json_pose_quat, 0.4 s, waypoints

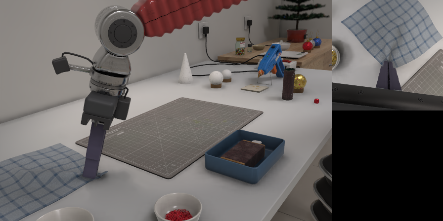R 873 119 16, 29 -3 -96, -10 -99 0, 2. Camera 770 669 314, -9 -94 -32, -99 11 -5
{"arm": {"position": [0.873, 0.119, 0.016], "rotation": [0.007, 0.988, -0.050, 0.148], "gripper": 0.002}}

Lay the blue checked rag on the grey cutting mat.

{"arm": {"position": [0.865, 0.107, 0.038], "rotation": [0.006, 0.989, -0.046, 0.141], "gripper": 0.000}}
